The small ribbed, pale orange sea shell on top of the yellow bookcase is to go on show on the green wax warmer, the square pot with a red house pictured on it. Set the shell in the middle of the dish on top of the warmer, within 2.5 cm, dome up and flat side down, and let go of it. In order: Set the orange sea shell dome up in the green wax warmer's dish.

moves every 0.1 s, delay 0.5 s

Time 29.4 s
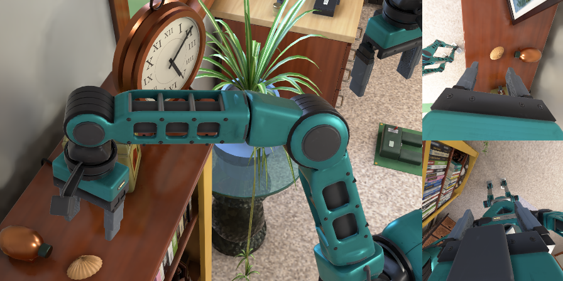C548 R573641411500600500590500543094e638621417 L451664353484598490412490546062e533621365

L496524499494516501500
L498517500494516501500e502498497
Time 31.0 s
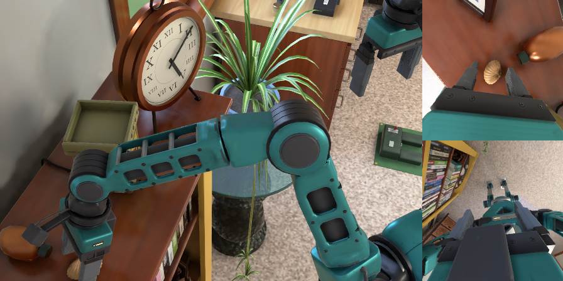C548 R573641411500600500590500543094e638621417 L441691351474595484447500585062e527623364

L500500500
hold
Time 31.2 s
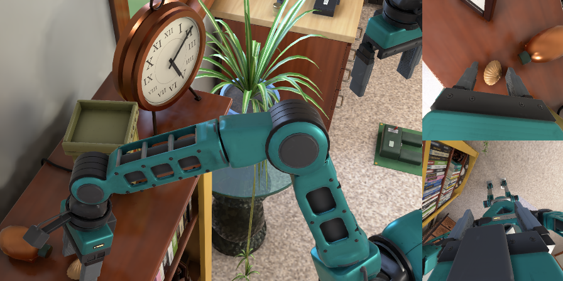C548 R573641411500600500590500543094e638621417 L441693351474595484447500585062e527623364

hold
hold
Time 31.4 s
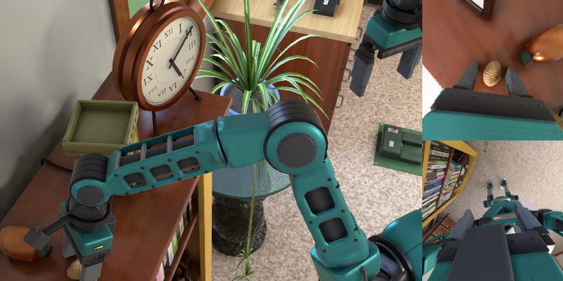C548 R573641411500600500590500543094e638621417 L441694351474595484447500585062e527624364

hold
hold
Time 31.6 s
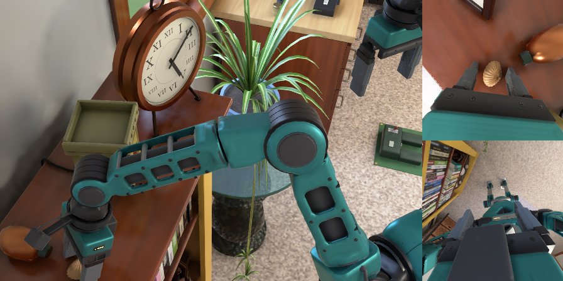C548 R573641411500600500590500543094e638621417 L441694351474595484447500585062e526624365

L500500499500500500486
L500500499500500500475
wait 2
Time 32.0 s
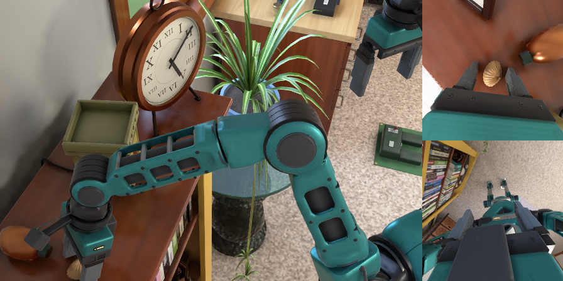C548 R573641411500600500590500543094e638621417 L441694351474595484447500585062e526624365

hold
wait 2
L500499500500500500496
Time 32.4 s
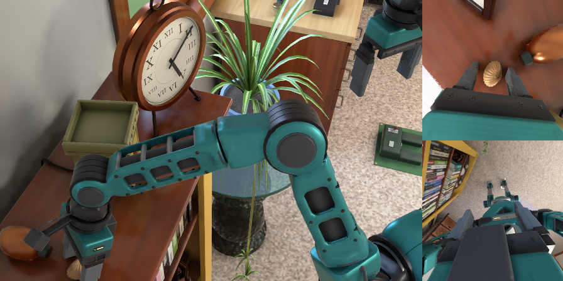C548 R573641411500600500590500543094e638621417 L441694351474595484447500585059e526624364

L499491500
L498481501500501500500
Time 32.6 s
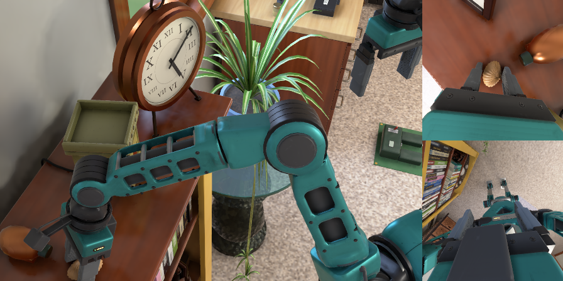C548 R573641411500600500590500543094e638621417 L441694351474595484447500585041e526624364

L499466504500504500500
L500453508500507500500
L502450514500509500500e508497501
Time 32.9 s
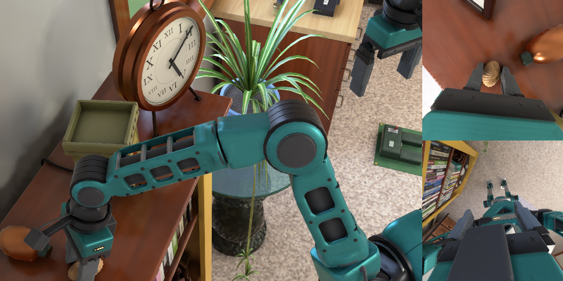C548 R573641411500600500590500543094e638621417 L441694351474595484447500585040e526624364

L503453519500510500500
L503458525500510500500
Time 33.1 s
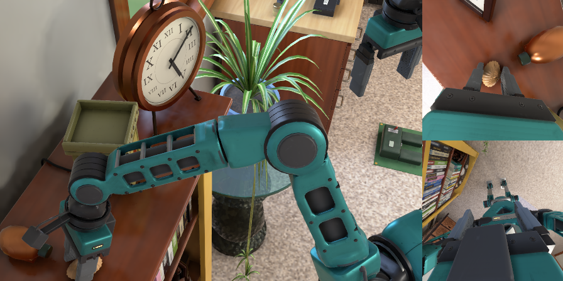C548 R573641411500600500590500543094e638621417 L441691351474595484447500585040e527624364

L503462530500509500500
L503469531500509500500
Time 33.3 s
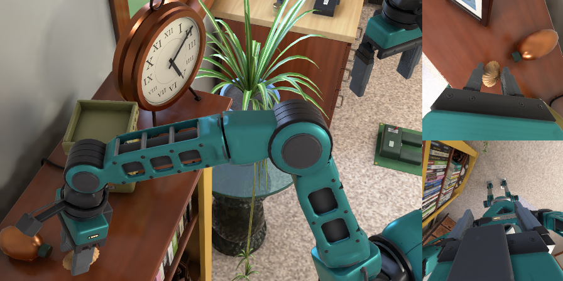C548 R573641411500600500590500543094e638621417 L440683352473595485451500587040e528623364

L503476528500509500500
L501487517
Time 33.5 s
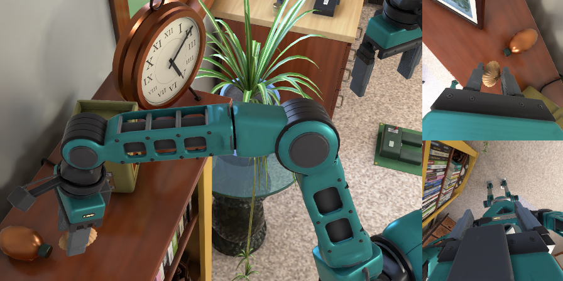C548 R573641411500600500590500543094e638621417 L441672355472595487457500590040e530622363

hold
hold
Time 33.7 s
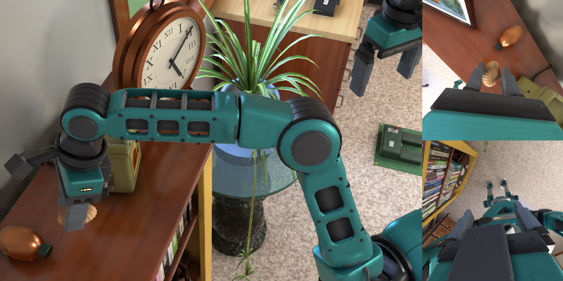C548 R573641411500600500590500543094e638621417 L442663361471595489464500593040e530622364

L500500500500501500500
hold
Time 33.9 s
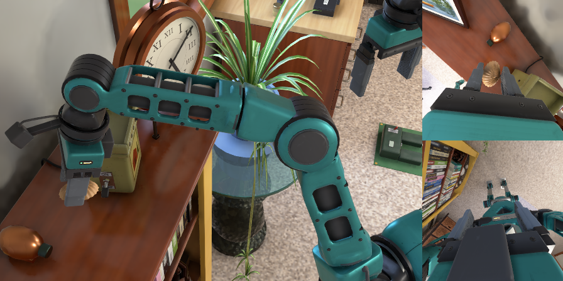C548 R573641411500600500590500543094e638621417 L443656368471595491471500596040e530622365

L501500500500500500500
hold
